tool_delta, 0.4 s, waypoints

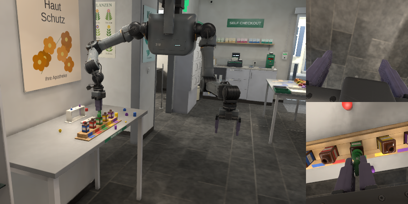R -347 450 1591, 0 100 0, 35 0 94, 14. L 400 448 1217, 0 100 0, -96 0 29, 94. Base. Camera 1473, 1 24 97, 100 -3 0

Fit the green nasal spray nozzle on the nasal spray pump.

R500500504500500500486 L500500499 B500500500
